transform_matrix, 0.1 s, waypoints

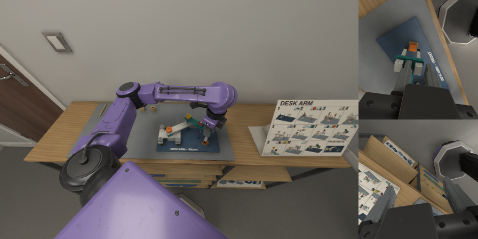R 391 -335 301, 0 0 -100, -99 10 0, 94. L 431 94 159, 0 0 -100, -100 9 0, 27. Base. Head 34 52. Camera 113 42 618, 52 34 -78, 56 -83 0
right matrix: -0.105 -0.994 0.000 0.391 -0.994 0.105 -0.001 -0.335 0.001 0.000 -1.000 0.301; gripper: 0.094
left matrix: -0.090 -0.996 0.000 0.431 -0.996 0.090 0.001 0.094 -0.001 0.000 -1.000 0.159; gripper: 0.027
base: 0.000 0.000 0.000
head: 0.589 0.901

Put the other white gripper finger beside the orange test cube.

right matrix: -0.090 -0.996 -0.003 0.391 -0.996 0.090 0.001 -0.335 0.000 0.003 -1.000 0.301
left matrix: -0.090 -0.996 0.000 0.430 -0.996 0.090 0.001 0.094 -0.001 0.000 -1.000 0.159
base: 0.001 0.000 0.000
head: 0.582 0.899
